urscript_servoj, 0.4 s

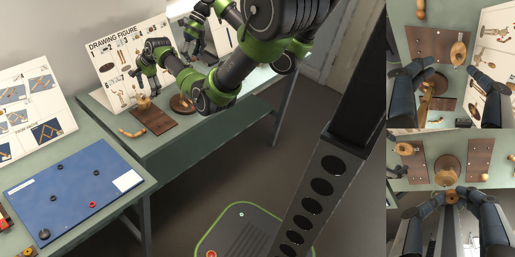R joints -2 9 107 40 -104 114, 513 -136 250, 0 -1 -100, -12 -99 1, 19, tips 0 -18 144, 12 17 146, -12 18 146. L joints -23 21 68 -10 -51 -163, 620 6 119, -1 0 -100, 98 -18 -1, 60, tips 0 39 145, 12 -38 147, -12 -38 147. Torso joints 740. Base. Camera -132 820 990, 39 -60 -70, -81 -59 6
servoj([-0.0418, 0.1653, 1.8613, 0.7005, -1.8237, 1.9813]) # right
rq_move(217) # right
set_thumb([0.000, -0.018, 0.144]) # right
set_index([0.012, 0.017, 0.146]) # right
set_middle([-0.012, 0.018, 0.146]) # right
servoj([-0.4047, 0.3704, 1.1869, -0.1809, -0.8887, -2.8535]) # left
rq_move(134) # left
set_thumb([0.000, 0.039, 0.145]) # left
set_index([0.012, -0.038, 0.147]) # left
set_middle([-0.012, -0.038, 0.147]) # left
set_torso([0.740])
set_base([0.000, 0.000, 0.0000])

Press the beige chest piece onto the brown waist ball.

servoj([-0.0615, 0.2070, 1.8208, 0.6787, -1.7768, 2.0450]) # right
rq_move(247) # right
set_thumb([0.000, -0.002, 0.139]) # right
set_index([0.012, 0.004, 0.141]) # right
set_middle([-0.012, 0.005, 0.141]) # right
servoj([-0.3824, 0.4332, 0.9888, -0.1848, -0.7384, -2.8474]) # left
rq_move(133) # left
set_thumb([0.000, 0.039, 0.146]) # left
set_index([0.012, -0.039, 0.147]) # left
set_base([0.000, 0.000, 0.0005])
